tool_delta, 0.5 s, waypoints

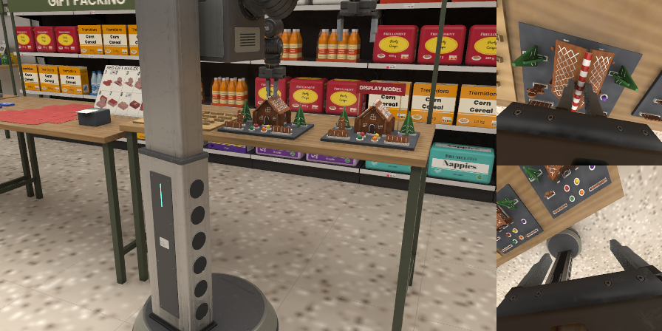R 366 40 1538, 0 100 0, 76 0 -65, 110. L 105 289 1924, 0 100 0, 90 0 -43, 20. Base. Camera 1285, 0 31 95, 100 0 0

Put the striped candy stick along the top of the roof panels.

R500500500 L494494462500500500540 B500500500
